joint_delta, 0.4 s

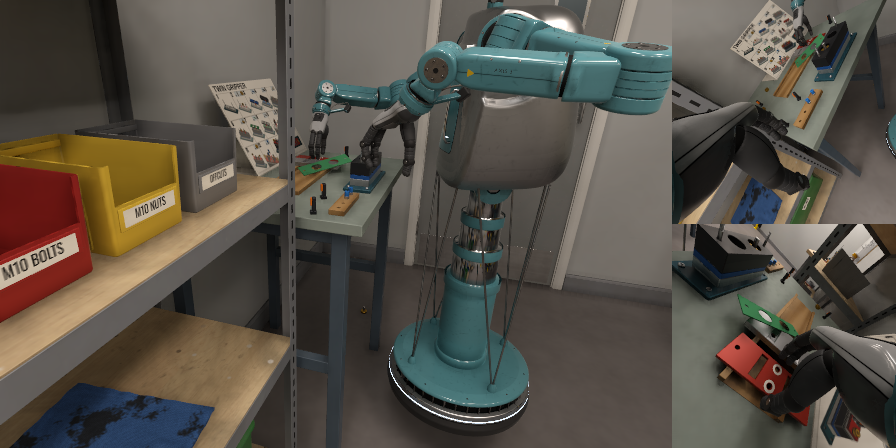R joints 52 32 -40 71 82 -78 -63, 533 -207 887, 0 0 -100, 16 99 0, 63, tips 15 8 124, 24 86 126, 6 86 125. L joints 115 119 -112 136 93 -58 -22, 289 378 1003, 0 0 -100, -80 60 0, 70, tips 15 -4 124, 21 -89 125, 4 -89 125. Torso joints 341. Base. Camera 289 1226 1210, 11 -92 -37, -99 -13 3

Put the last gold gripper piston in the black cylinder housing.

R491495499481498511480499t500500500i500500500m500500500 L500499499499500500500501t500499500i500499500m500499500 B500500500
